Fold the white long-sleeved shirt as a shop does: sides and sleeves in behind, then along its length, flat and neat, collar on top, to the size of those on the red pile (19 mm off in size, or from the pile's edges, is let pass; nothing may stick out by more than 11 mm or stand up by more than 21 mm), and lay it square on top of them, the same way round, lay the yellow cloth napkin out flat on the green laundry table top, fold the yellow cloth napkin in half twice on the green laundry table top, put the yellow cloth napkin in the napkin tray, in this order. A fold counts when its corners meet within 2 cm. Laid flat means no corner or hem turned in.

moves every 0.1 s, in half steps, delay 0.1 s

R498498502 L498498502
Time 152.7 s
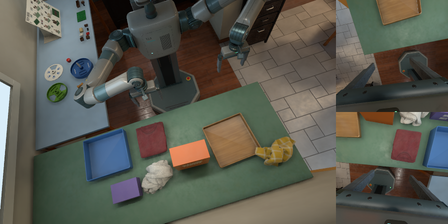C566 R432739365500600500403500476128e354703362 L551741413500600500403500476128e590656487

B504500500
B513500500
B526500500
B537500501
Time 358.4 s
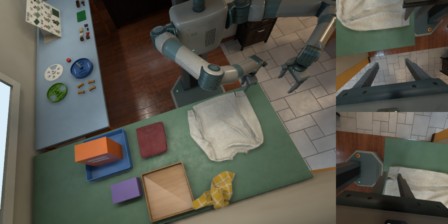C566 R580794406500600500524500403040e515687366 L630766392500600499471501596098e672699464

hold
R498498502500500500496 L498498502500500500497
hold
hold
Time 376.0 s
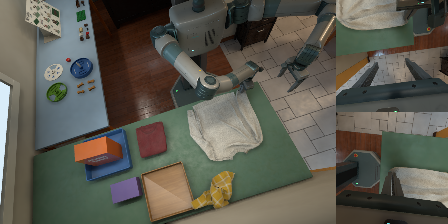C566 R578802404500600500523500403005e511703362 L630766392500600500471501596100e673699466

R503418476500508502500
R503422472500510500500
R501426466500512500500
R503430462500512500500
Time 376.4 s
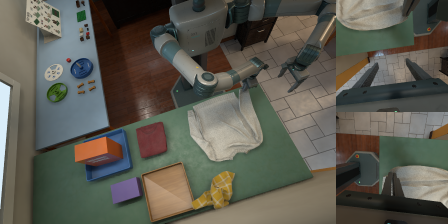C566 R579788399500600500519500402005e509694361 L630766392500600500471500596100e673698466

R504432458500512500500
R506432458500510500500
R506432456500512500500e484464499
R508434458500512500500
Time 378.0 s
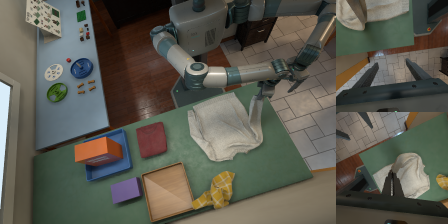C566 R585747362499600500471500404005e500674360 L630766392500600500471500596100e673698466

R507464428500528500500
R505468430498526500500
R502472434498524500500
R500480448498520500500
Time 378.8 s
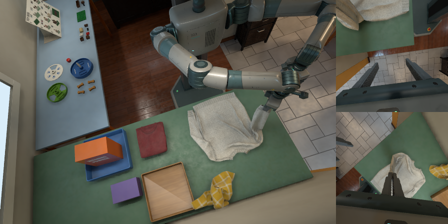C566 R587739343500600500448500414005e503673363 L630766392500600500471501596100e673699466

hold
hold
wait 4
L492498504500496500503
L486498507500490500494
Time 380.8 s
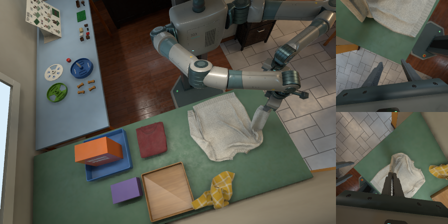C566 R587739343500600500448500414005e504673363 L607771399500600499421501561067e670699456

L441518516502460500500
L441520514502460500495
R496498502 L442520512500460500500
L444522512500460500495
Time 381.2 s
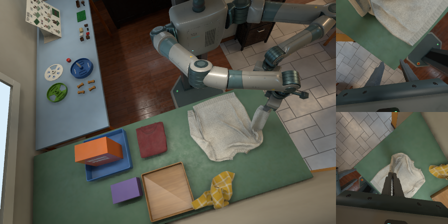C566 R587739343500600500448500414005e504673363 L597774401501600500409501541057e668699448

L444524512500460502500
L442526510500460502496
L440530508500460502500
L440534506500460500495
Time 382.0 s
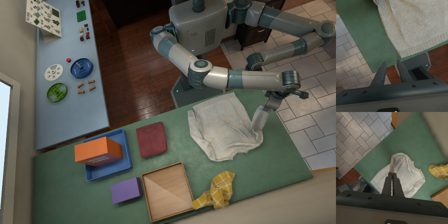C566 R587739343500600500448500414005e504673363 L577786404501600500400501494038e658706428

L438552506498462500500
L440550504498464500500
L452540504498470502500
L464528503500480502500
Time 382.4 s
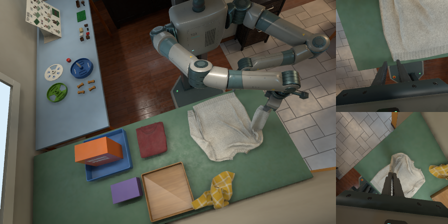C566 R587739343500600500448500414005e504673363 L567796404501600500404501471034e650715417

L480514503500490502500
L490506504500496500503
L496500502
L498498502500500500495
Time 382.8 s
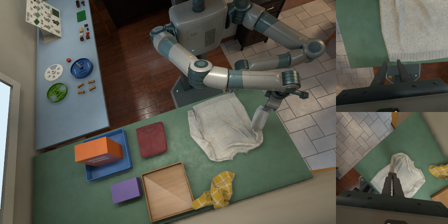C566 R587739343500600500448500414005e504673363 L564799405500600500406500465037e647720414

hold
hold
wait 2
L498504500
L500514500
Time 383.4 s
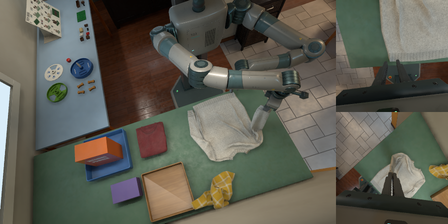C566 R587739343500600500448500414005e504673363 L564799405500600500406500465032e647720414

L500526500
L502536502
L502540502e502524506
L504540502
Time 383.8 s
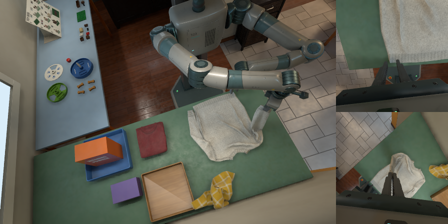C566 R587739343500600500448500414005e504673363 L565803404500600501406500465032e647722415

L502532500498498500500
L502524500
hold
hold
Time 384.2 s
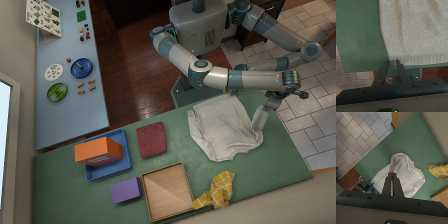C566 R587739343500600500448500414005e504673363 L565809404500600500407500464032e647726416

L498500500
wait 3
L498500502
L498502502
L498504500
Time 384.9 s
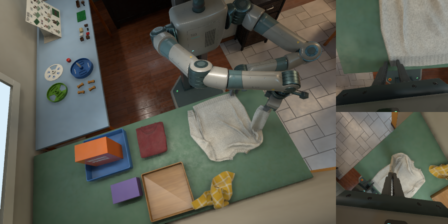C566 R587739343500600500448500414005e504673363 L566810404500600500407500464032e648727416

L498506500
L498506500
L498508500
L498508500
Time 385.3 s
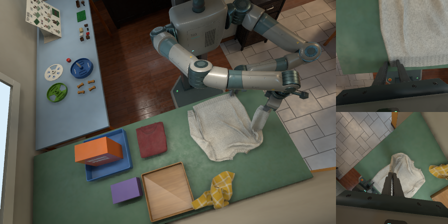C566 R587739343500600500448500414005e504673363 L566811404500600500407500464032e647728416

L498508500
L498506500
L498498502
hold
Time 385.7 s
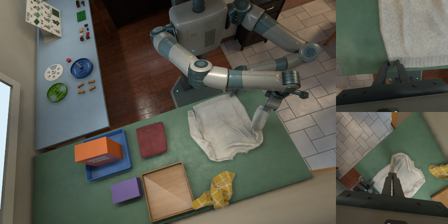C566 R587739343500600500448500414005e504673363 L566812404500600500407500464031e647728417

hold
hold
hold
hold
hold
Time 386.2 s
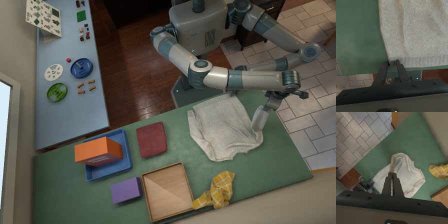C566 R587739343500600500448500414005e504673363 L566812404500600500407500464032e647728417

L498502502
L498502502500500498496
L496502500
L496502500500500498495
L496502500
L496504502500500500493
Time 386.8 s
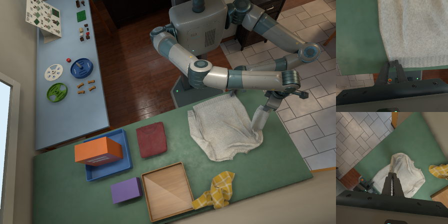C566 R587739343500600500448500414005e504673363 L565812404500600500407500464023e647728416

L496504500
L496504502500500500497
L496502500
L496502502500500498495
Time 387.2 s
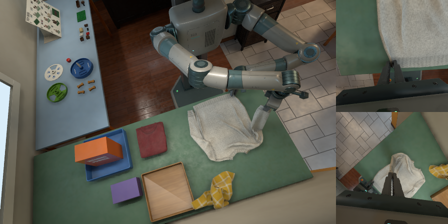C566 R587739343500600500448500414005e504673363 L565812404500600500407500464013e647729416

L494504500
L496504500500500498497
L494502500
hold
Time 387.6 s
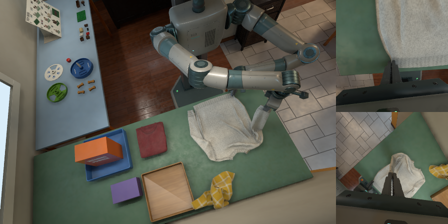C566 R587739343500600500448500414005e504673363 L564812403500600500407500464003e646729415

L494504500
hold
hold
L496502502
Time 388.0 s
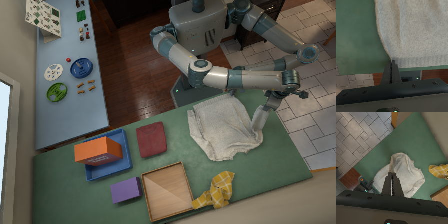C566 R587739343500600500448500414005e504673363 L564812403501600500407501464003e646729415

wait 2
R494492502 L496498502
R490488500500502500500 L494492502
R480480497500506500500 L490484502
R474474493500508500500 L486474501
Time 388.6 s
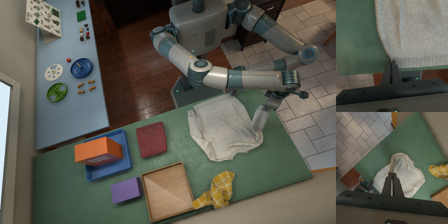C566 R586738343500600500448500415005e503673363 L564812403501600500407501464003e645729414

R468470493500510500500 L482470499502502500500
R466470493500512500500 L480470499
R464472493500510500500 L480474499
R464474493500510500500 L478478499502502496500
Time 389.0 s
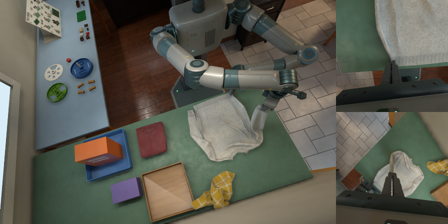C566 R582734342500600500443500418005e499670362 L561807403501600500407501465003e644727412

R460476490500508500500 L476480497502504492500
R458478490500508500500 L472480495502504490500
R454480490500508500500e462486491 L472482495504504488500
R454482490500508500500 L472484495504504488500
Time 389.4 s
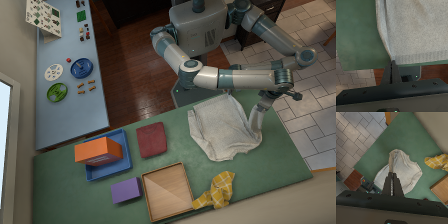C566 R576730340500600500439499421005e493668360 L557804403504600502406504466003e638725406

R454484490500508500500 L474486497504506488500
R454486490502508500500 L474488497504506488500
R454492488502508500500 L476490497504504488500
R456496486500508500500 L478494497503502486500
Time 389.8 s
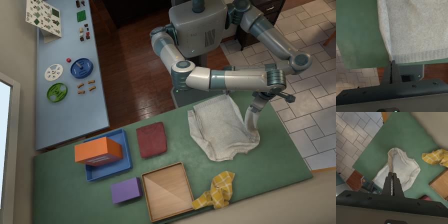C566 R568728338500600500435500424005e486665358 L553801402511599504406512469003e629723398

R458502486500506500500 L480498497503502486500
R458504488500506500500e466500491 L480502499505500486500
R458508490500506500500 L480504499505500486500
R456512490500506500500 L480506499505500486500
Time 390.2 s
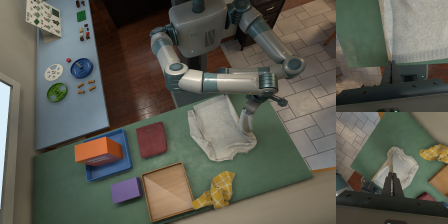C566 R561728335500600500432500427005e479665356 L550801401519598506406520471003e620722392

R454516492500506500500 L482508497503500486500
R454518490500506500500 L482508497503500486500
R456518490500506500500 L484508497505500486500
R458518490500506500500 L486508497505500486500
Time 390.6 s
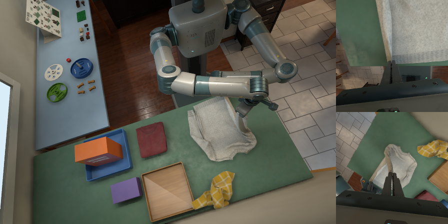C566 R554731333500600500429500429005e471665354 L547803400527596509409528471003e611723388

R460518492 L488506500504500488500
R462516493 L486506499502500488500e461498484
R464516491 L488504500502500490500e459488484
R464518491e474508493 L488504498502500490500e459482484
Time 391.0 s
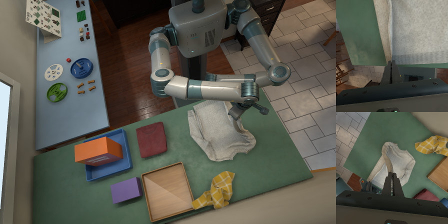C566 R547734331500600500428500431005e464667352 L544804400534593511411536472003e603724385

R466522493 L490506500502500490500e459480484
R466522495 L490506500502500490500
R466524495 L492508502502500490500e462492489
R466524493 L492508502502500490500
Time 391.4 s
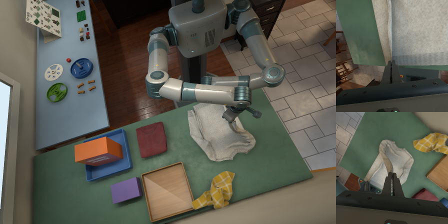C566 R541738329500600500428500431005e458668351 L542805399540591513414542473003e596721382

R468526493 L494510500502500490500
R470524493 L492508500504500490500
R474520493 L496506500
R480514495 L498504500502500494500
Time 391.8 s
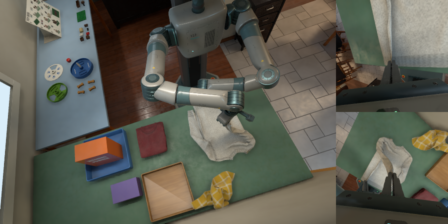C566 R535743327500600500428500431005e453671350 L541807399546588515416548473003e590721380

hold
hold
hold
hold
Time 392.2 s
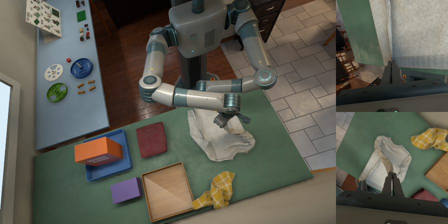C566 R532745326500600500428500431005e451672350 L541808399548586516418550474003e588722380

hold
hold
R504498504 L502500504
L504500504
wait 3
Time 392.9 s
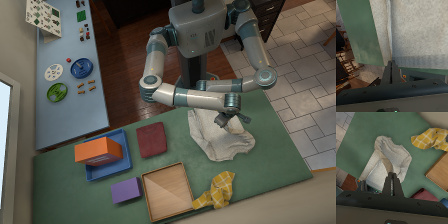C566 R533745327500600500428500431005e451672350 L541808399548586515418550474003e588722380

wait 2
R498498500 L498500500
R494498498
R488502494 L494500500
R484504491 L494500500
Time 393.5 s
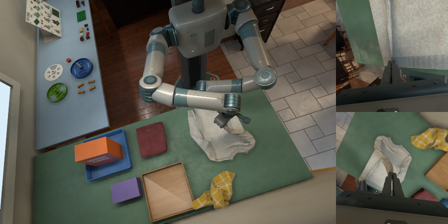C566 R532745326500600500428500431005e451672350 L541808398548586516418550474003e588722380

R480508489e488504498 L492500498498500500500
R478508489 L492500498
R484508491 L492500500
R490504496
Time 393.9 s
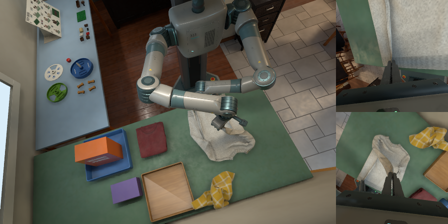C566 R529746324500600500428500431005e448673349 L539808398548586515418550474003e587722380

R496502498 L498500502
hold
hold
L500498502
hold
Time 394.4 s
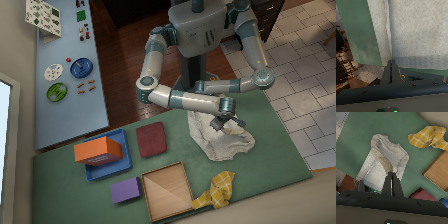C566 R528747323500600500428500431005e447673349 L539809398548586515418550474003e586722380

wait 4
L500500502500500500507
hold
hold
L502498502
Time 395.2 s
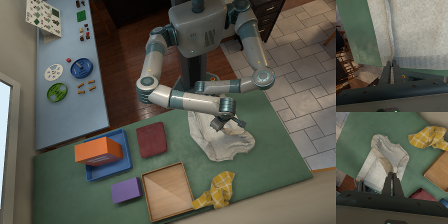C566 R528747323500600500428500431005e447673349 L539809398548586515418550474010e586722380

L502498502500500500508
hold
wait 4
L494488500
L486476497500500500505e484472493
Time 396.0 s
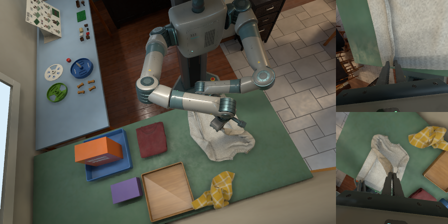C566 R528747323500600500428500431005e447673349 L539809398548586515418550474018e586722380

L476456495
L474438495498500502500
L488432496498500508500
L510434496495500514505
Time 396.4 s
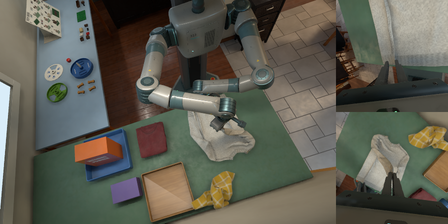C566 R528747323500600500428500431005e447674349 L535802397548587515418550474023e583716379

L542440496493498520500
L568444495493498522504
L588446493493498522500
L598452494493498522504
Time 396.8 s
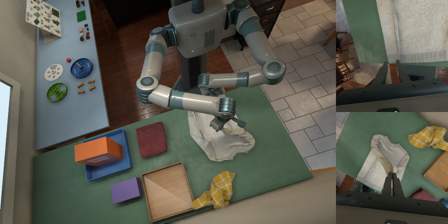C566 R528747323500600500428500431005e447674349 L540792395539592512413540472032e596708381

L606458492493498520500e659462574
L610464490495498520504
L607468486493498520500
L599472482493500520504
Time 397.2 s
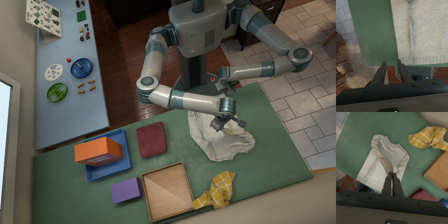C566 R528747323500600500428500431005e447673349 L558784394526596508409527469040e623701393

L589474475495502518500
R498498502 L581478467495502514503
L582480457496504510500
L584480449496504508504
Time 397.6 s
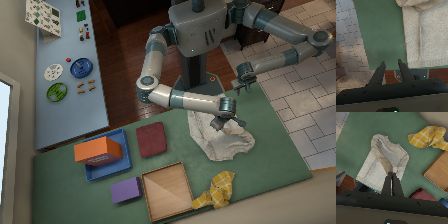C566 R528747323500600500428500431005e447673349 L575780389515599505406516469047e645699410

L586482439498504508500
L583484431498504510504
L579488425496506510500
L573490423496506508503e519500529
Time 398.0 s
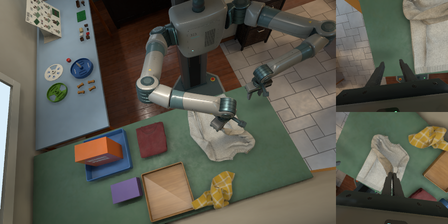C566 R528747323500600500428500431005e447673349 L589777379509600504405509471055e654699422

L565492422496506508500
L557490420496504508506
L545492418496504508500
L533498417496504506508
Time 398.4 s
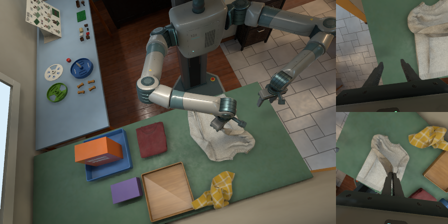C566 R528747323500600500428500431005e447674349 L602776365503600502403503474064e657700427

L519502417
L505502416498500500509e462504447
L491504414
L481508411498500498509
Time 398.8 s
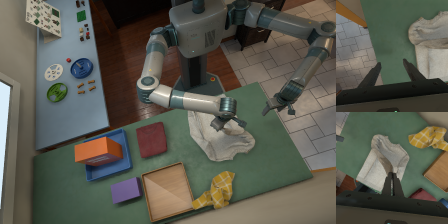C566 R528747323500600500428500431005e447674349 L607776350500600501403500476081e654701421

L469512407
L462514404498500500508
L450514404
L445514410e411514421
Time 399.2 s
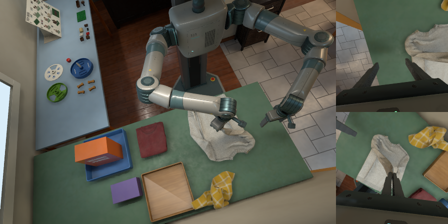C566 R528747323500600500428500431005e447673349 L603778334500600501403500476098e643703409

L449512426
L462510447
L477506469
L490500488498500498505
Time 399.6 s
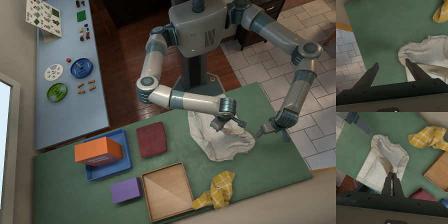C566 R528747323500600500428500431005e447673349 L595780320500600501403500476098e630704398

hold
hold
hold
hold
